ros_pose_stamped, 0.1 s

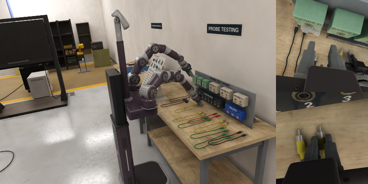R 641 28 18, 55 2 -84, 4 -100 0, 13. L 635 191 269, 54 4 -84, 8 -100 0, 27. Base. Camera -367 -1482 867, 25 90 -35, 95 -30 -10
right_pose: {position: {x: 0.6407, y: 0.0280, z: 0.0177}, orientation: {x: -0.958, y: -0.017, z: -0.285, w: 0.004}}
right_gripper: {position: 0.0132}
left_pose: {position: {x: 0.6355, y: 0.1911, z: 0.2693}, orientation: {x: -0.958, y: -0.041, z: -0.284, w: 0.011}}
left_gripper: {position: 0.0270}
base: {forward: 0.0000, left: 0.0000, turn_left: 0.000}

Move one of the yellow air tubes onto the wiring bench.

right_pose: {position: {x: 0.6408, y: 0.0270, z: 0.0221}, orientation: {x: -0.958, y: -0.017, z: -0.285, w: 0.003}}
right_gripper: {position: 0.0000}
left_pose: {position: {x: 0.6357, y: 0.1907, z: 0.2693}, orientation: {x: -0.958, y: -0.041, z: -0.284, w: 0.012}}
